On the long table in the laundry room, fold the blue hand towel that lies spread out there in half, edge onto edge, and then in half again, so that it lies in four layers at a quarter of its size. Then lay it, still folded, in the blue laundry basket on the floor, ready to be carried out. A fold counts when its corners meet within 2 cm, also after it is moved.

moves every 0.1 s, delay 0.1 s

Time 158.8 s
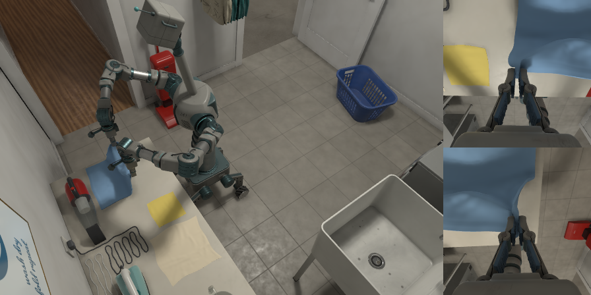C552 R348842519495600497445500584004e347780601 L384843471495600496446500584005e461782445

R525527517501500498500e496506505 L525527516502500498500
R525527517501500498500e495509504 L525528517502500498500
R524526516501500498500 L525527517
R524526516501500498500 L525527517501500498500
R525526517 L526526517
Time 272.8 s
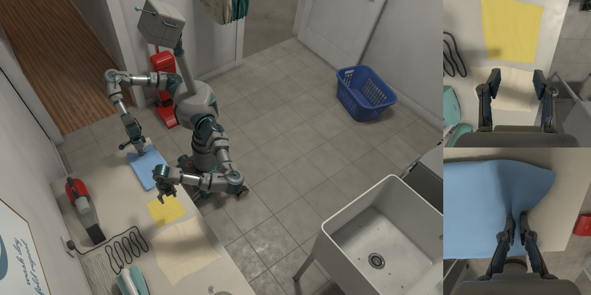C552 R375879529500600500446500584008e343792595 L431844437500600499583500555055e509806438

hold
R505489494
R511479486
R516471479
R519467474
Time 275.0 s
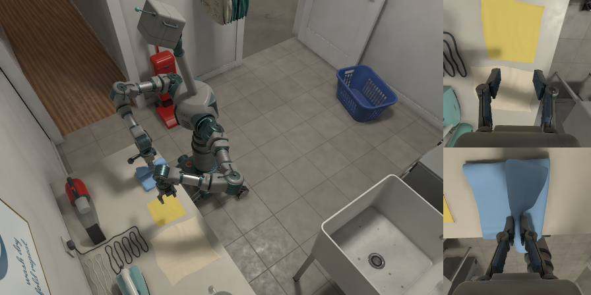C552 R398865496500600500444500583008e361788565 L431844437500600499583500555055e509806438

R512513485
R509518488
R507518491
R506516493
R504508496
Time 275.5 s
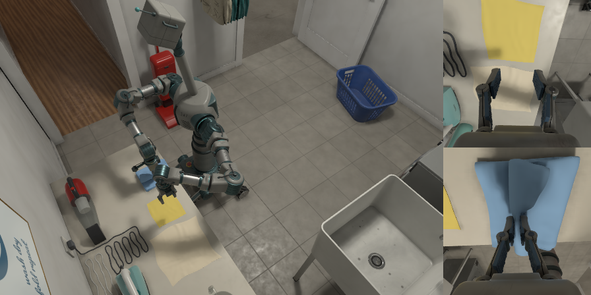C552 R403873489500600500444500583008e366794557 L431844437500600499583500555055e509806438

hold
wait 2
R500499501
hold
R500499501500500500514
R501499501500499501500
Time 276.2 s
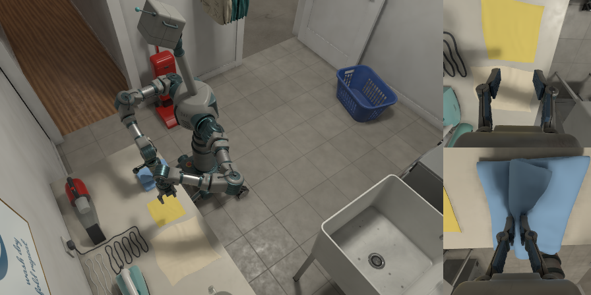C552 R403875488500600500444500583008e367796556 L431844437500600499583500555055e509806438

R503499498499499501535
R505499494
R508499490500500500522
R511499486
R513497483
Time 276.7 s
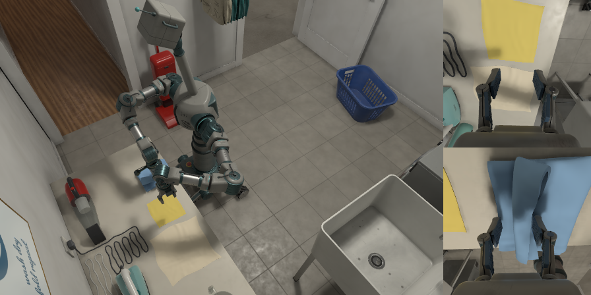C552 R406875484499600500444500583058e369797553 L431844437500600499583500555055e509806438

R513493483e519502486
R511487487499500500504
R505478495
R499473504
R492474513
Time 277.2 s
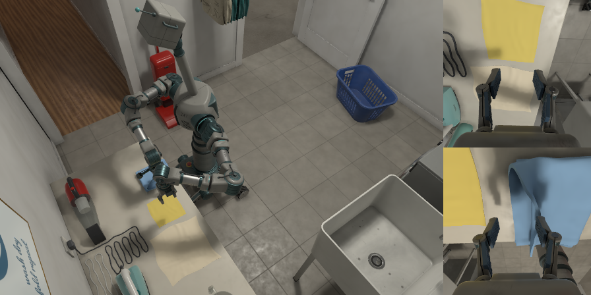C552 R410869478499600500444500583062e377796548 L431844436500600500583500555055e509806438

R490481520500500500503
R492491527
R495499533500500500503
R496503538
R496503539
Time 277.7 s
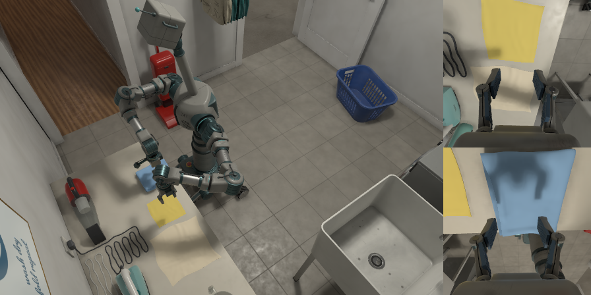C552 R407863491499600499444500583068e368789557 L431844437500600500583500555055e509806438

R496502535
R497502528e490495514
R499501515
R500499505501500499503
R501499501
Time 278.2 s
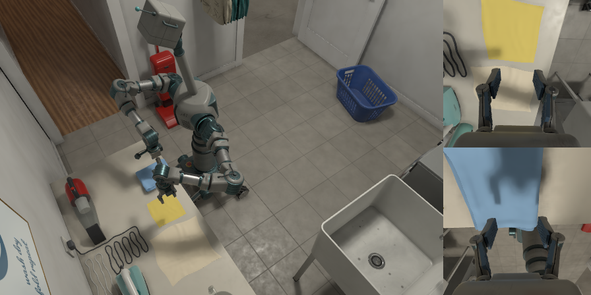C552 R405865504499600499444500583068e361785567 L431844437500600499583500555055e509806438

hold
hold
hold
R498501500
R491509498
R484517495
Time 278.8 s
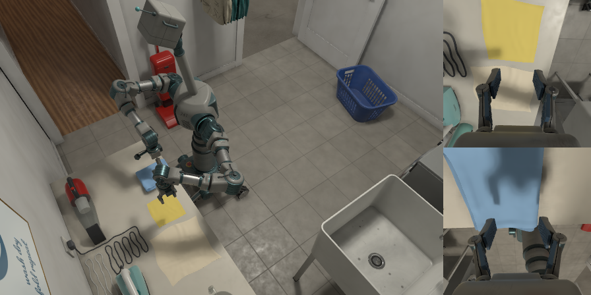C552 R404866503500600500444500583071e361786566 L431844437500600499583500555055e509806438

R481522494500500501500
R483524495
R489522497
R494517499
R498509501
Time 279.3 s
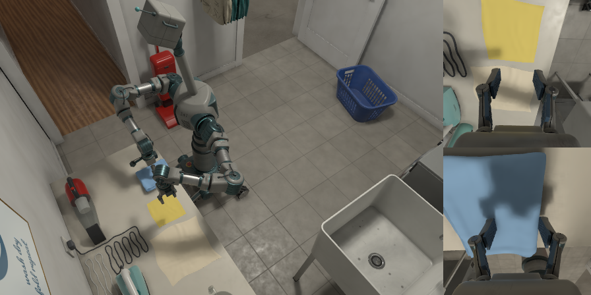C552 R396878500499600500444500583071e359794565 L431844437500600499583500555055e509806438

R500504501
R500501501500501500497
R500500501500501500490
R501500499
R503501498501500501490
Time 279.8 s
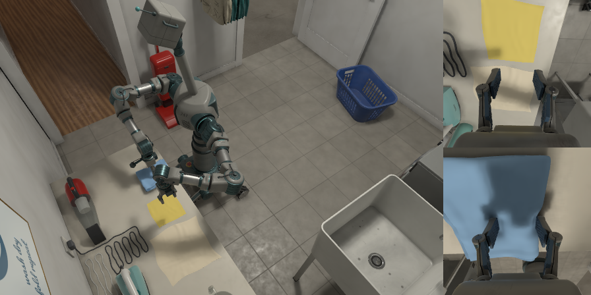C552 R396879500500600499444501583061e358796565 L431844437500600499583500555055e509806438

R504502496
R504502496501500501490
R504502496501500500490
R503502497501500500490
R504502497501500501490
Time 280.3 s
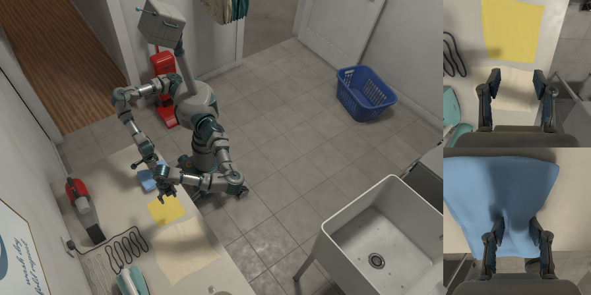C552 R398879497500600499444501583041e360796562 L431844437500600499583500555055e509806438

R504502497501500501490
R504502496501500500490
R504502496501500500490
R505502495501500500490
R505502496500500500490
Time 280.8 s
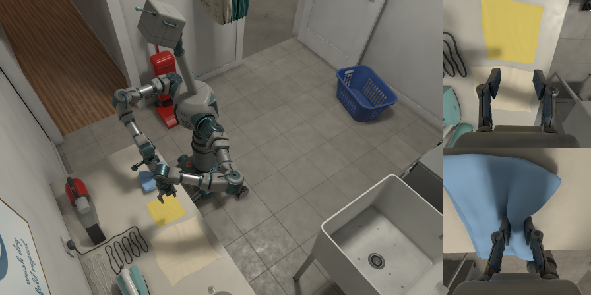C552 R400878494500600500444500583020e362797560 L431844437500600499583500555055e509806438

R503503498500500500490
R502503500500500500491
R502503501501500500491
R501503501501500500492
hold
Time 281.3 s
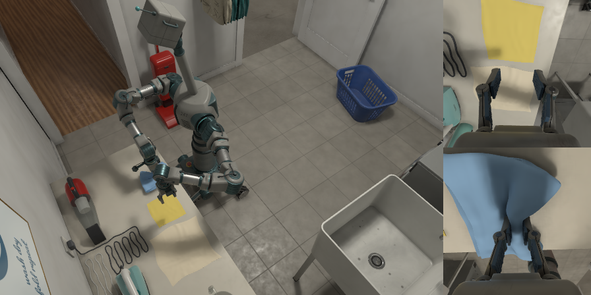C552 R400878493500600500444500583016e363797559 L431844437500600499583500555055e509806438

R501502500
R503491498
R505476496
R504460496500502501500
R502449499500505501500
R499446505500507500500 L499498504
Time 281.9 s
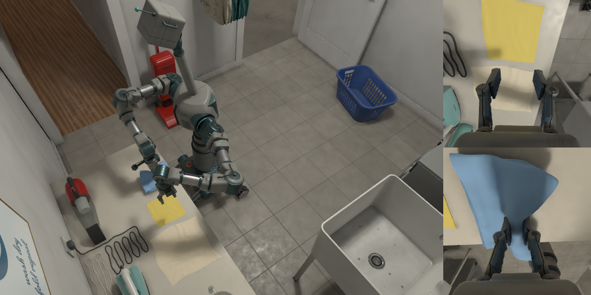C552 R402869491500600500445500583016e364793559 L431844436500600500583500555055e509806438

R496447510500509500500e502473513 L497498506
R490456518500511500500e497475519 L492498514
R486467527500512500500e491480525 L487498522
R484479533500514500500e487486528 L484498526
R483489535501517500500e486490529 L484498525
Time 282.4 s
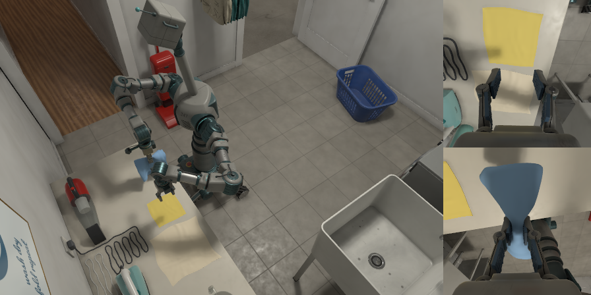C552 R398845498499600499459500591016e362779570 L428844441500600499583500555055e506804437

R481495539501519500500e485492532 L482498529501500501500
R478498545501519500500e483493540 L479498534
R476498548501519499500e484494544 L477498537
R475498549501519499500 L476499539500501500500
R476498549501519500500 L476498539
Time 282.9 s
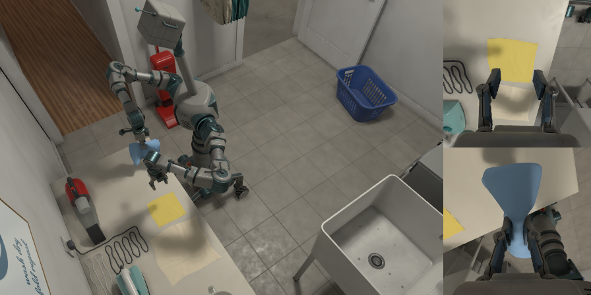C552 R387842519500600499489501599016e353774591 L417844457500600500583500556055e494798436

R476498549501519501500 L476498538e463486504
R477498549501519500500 L476498538e463486506
R476498549501518500500e496503552 L476498538e462488508
R476499549501518500500e499506553 L476498538501501500500e462490508
R476497549501519500500e501509554 L476498538e461490512
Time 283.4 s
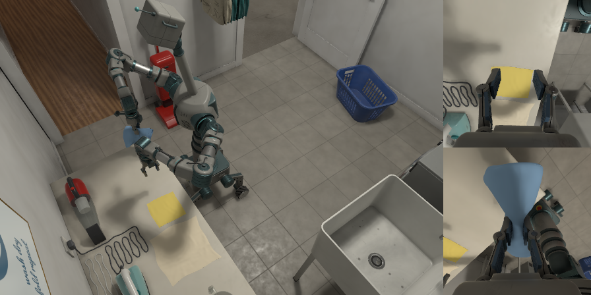C552 R374842545500600499521501598016e349774620 L404844477500600499584500555055e474791439

R476498549501519500500e504513553 L477499538e461491514
R475498549501519500500e506516553 L476498538e461493517
R476498548501519501500e509520551 L476498538e461493517
R476498548501519501500e511523549 L476498538e463493520
R476498548501518500500e514526547 L477499537e463494522
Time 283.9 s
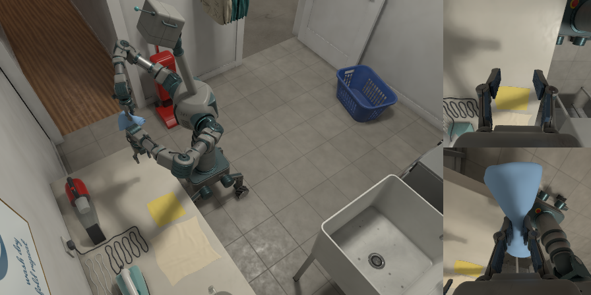C552 R361841570500600499552501586016e352781650 L391843497501600500584500554055e453785447

R476498548501518500500e514532544 L477498537501501501500e465496524
R476498548501519501500e514537540 L477499537e466498526
R476497548502519501500 L477499537
R479497544502517500500 L480498533
R482498537501515500500 L483498527
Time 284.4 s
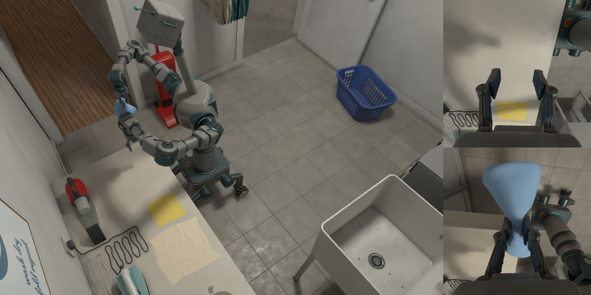C552 R348841596500600499576501565016e360799674 L377843517501600500584499554055e434782461

R489498522501510501500 L490499516
R496498508 L498499506
hold
hold
hold
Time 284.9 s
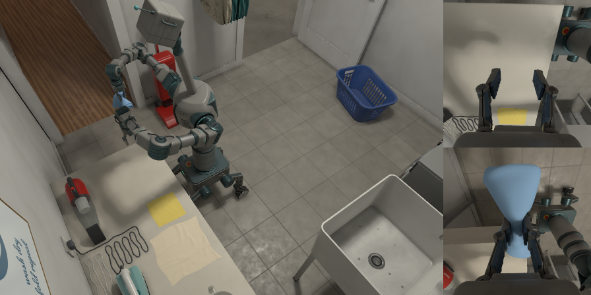C552 R342841606500600500584500554015e365806680 L372843525500600500584500554055e427782466

hold
R501498500500502500500
L502498499
R502498499
hold
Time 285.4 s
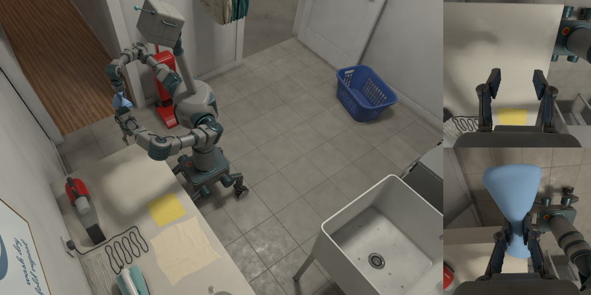C552 R342841606500600500584500554015e365806680 L372843525500600500584500554055e428782466

hold
R501498500
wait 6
B497499498
B492497495
B485495490
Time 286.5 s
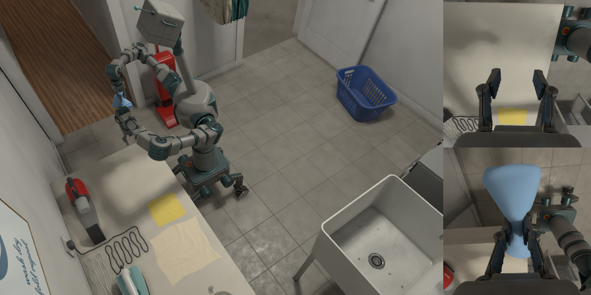C552 R343841606500600500585500553015e365806681 L373843525500600501585500553055e428782467

B479493486
B473491482
B467489478
B461487474
B455486470
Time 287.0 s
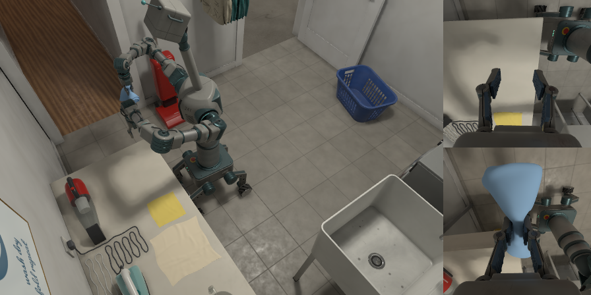C552 R353841623500600500587500548015e379807696 L378843540500600501587500548055e429782479

B450485467
B446483464
B442482462
B438481459
B435481457
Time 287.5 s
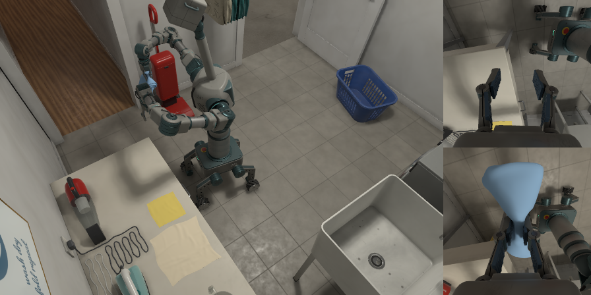C552 R378841658500600500593500537015e414807727 L393843573500600501593500537055e436782506

B433480455
B431479454
B430479453
B429479453
B429479453
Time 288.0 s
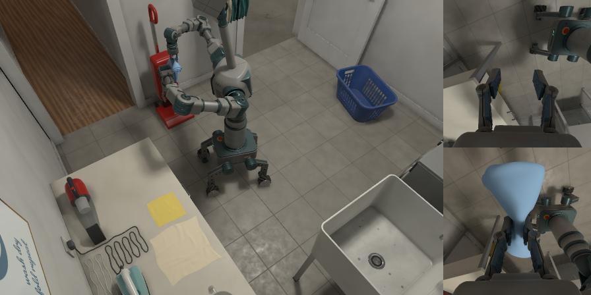C552 R419841700500600500598500521015e465806761 L419843613500600500598500521055e451782539

B429479453
B431479454
B433479455
B435480457
B438481459
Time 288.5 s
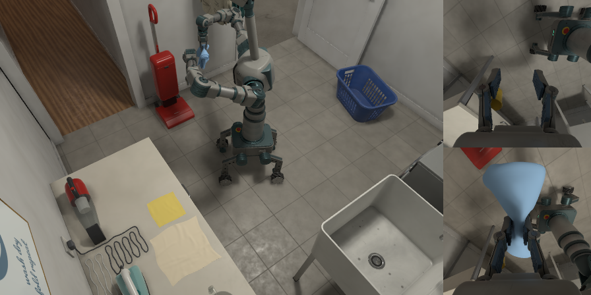C552 R468841734500600500600500504015e524806787 L453843649500600500600500504055e471782570

B441482461
B445483463
B450485466
B455486470
B460487473
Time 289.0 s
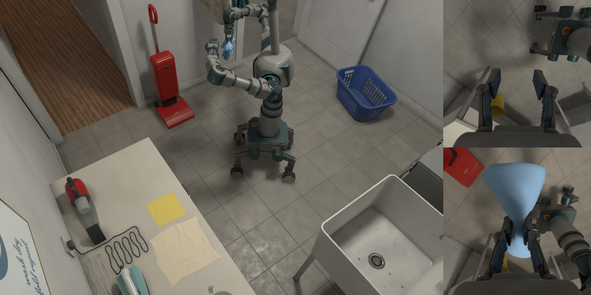C552 R512841756500600500599500490015e575806801 L486843674500600500599500490055e492782593

B465489477
B471491481
B478492485
B484494489
B490497493
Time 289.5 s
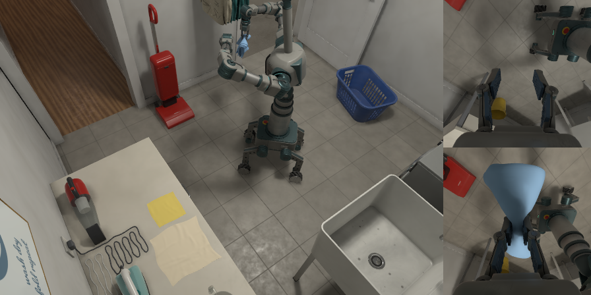C552 R539840766500600500598500482015e605806805 L506843686500600500598500482055e505782605

hold
L500499498
hold
hold
hold
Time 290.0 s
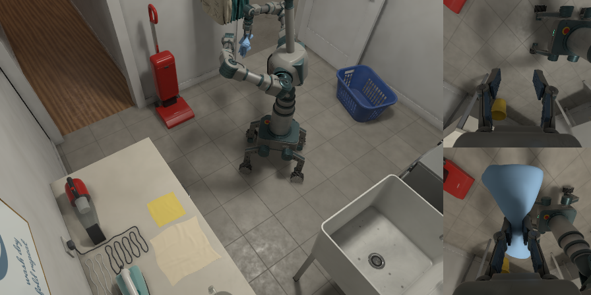C552 R542841767500600500598500480015e609806805 L508843687500600500598500480055e507782607

hold
hold
hold
hold
hold
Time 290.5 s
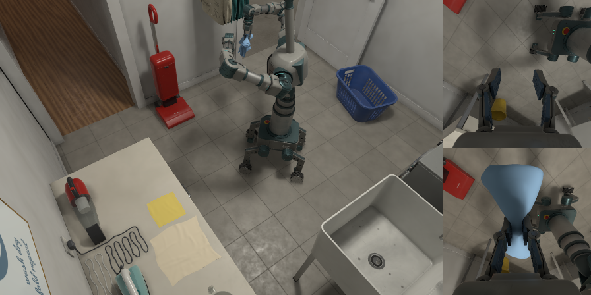C552 R542841767500600500598500480015e609806805 L508843687500600500598500480055e507782607

B500499499
B499494494
B497487488
B495480482
B493474476
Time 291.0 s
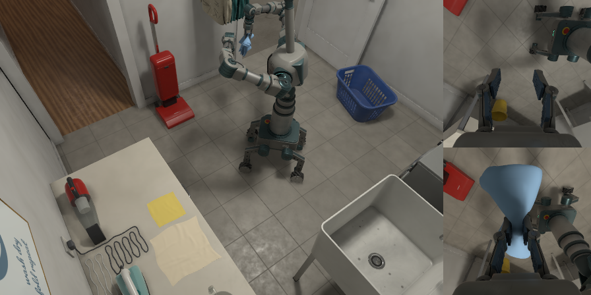C552 R545840769500600501598500479015e613807808 L509843690501600501598500479055e507782611

B491467470
B490462465
B488457459
B486452454
B485447450
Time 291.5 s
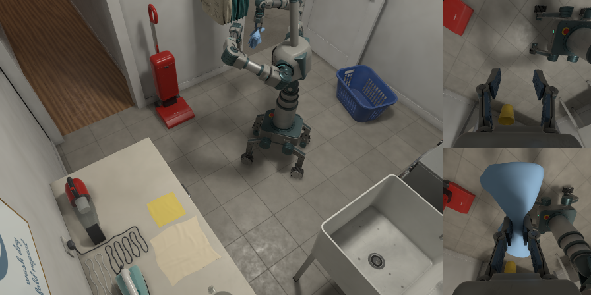C552 R567840794500600500595500467015e640807823 L522843720501600501594500467055e511782641

B484443446
B482439442
B481436439
B480433437
B480431434
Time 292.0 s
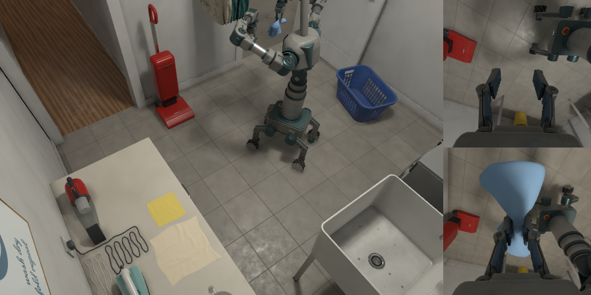C552 R612841828500600500586500449015e688807842 L553843764501600500586500449055e526782690

B479430433
B479430433
B478429433
B479430433
B479431434
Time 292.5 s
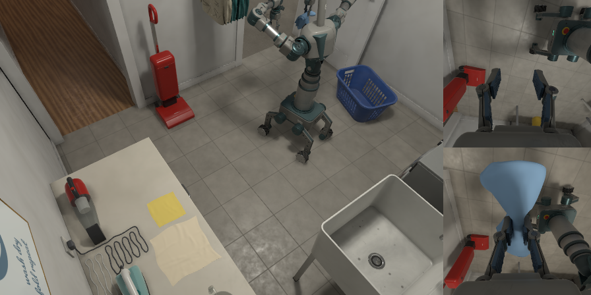C552 R674841856500600500571500429015e751807850 L601843809500600500571500429055e556782743

B480433436
B481435439
B482438441
B483442444
B484446448
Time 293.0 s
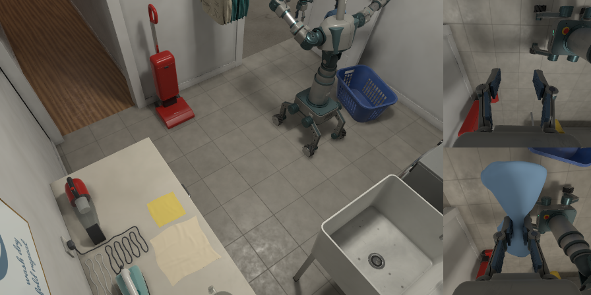C552 R737841868500600500552500415015e811806845 L655843839500600500552500415055e595782785

B486450453
B488455458
B489461463
B491467469
B493473475
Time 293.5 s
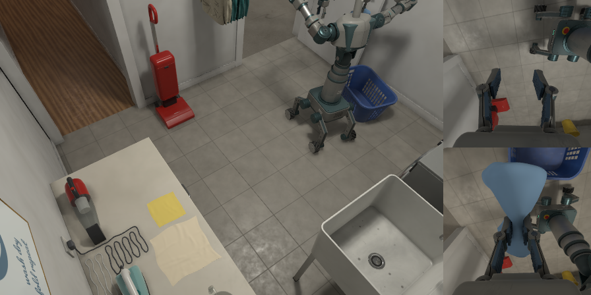C552 R784841867500600500537500407015e852806832 L699843853500600500537500407055e630782809

B495479480
B496486486
B498493493
hold
hold
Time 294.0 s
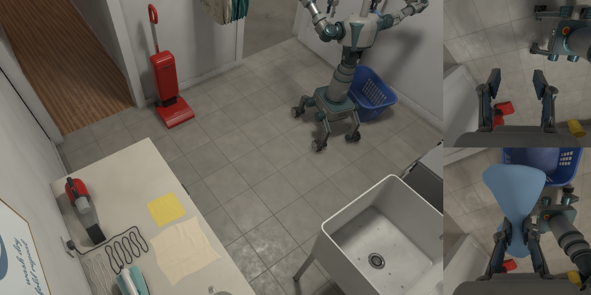C552 R802841864500600500531500405015e867806825 L716843856500600500531500405055e644782817

hold
hold
hold
hold
hold
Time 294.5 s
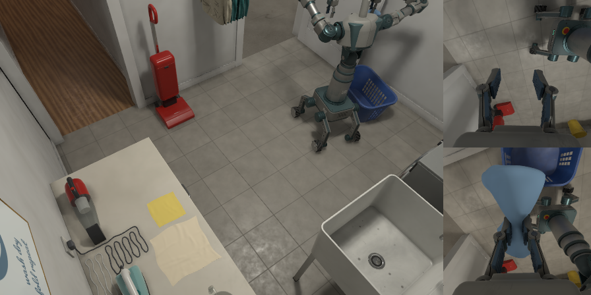C552 R801840864500600500531500405015e867806825 L715843855501600500531500405055e644782817

hold
hold
hold
hold
hold
hold
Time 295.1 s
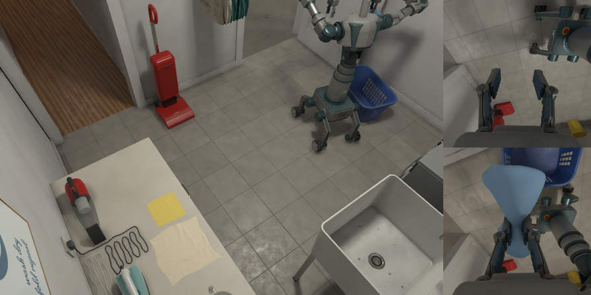C552 R801841864500600500531500405015e867806824 L715843856500600500531500405055e644782817

hold
R505515496
R510533493
R514543491
R514544491
R514544491
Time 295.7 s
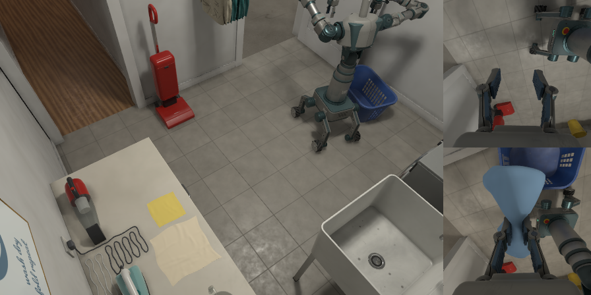C552 R806855862500600500531500405015e871814820 L715843856501600500531500405055e644782817

R514544491
R514544491
R514544491
R514544491
R514544491e504502485
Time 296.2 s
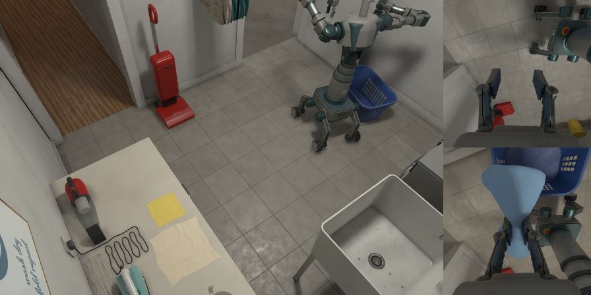C552 R814880858500600500531500405015e875825808 L715843856501600500531500405055e644782817

R514544491e503498489
R514544491e502494495
R514544491e501492500
R514544492e499493506
R514544492e499495509
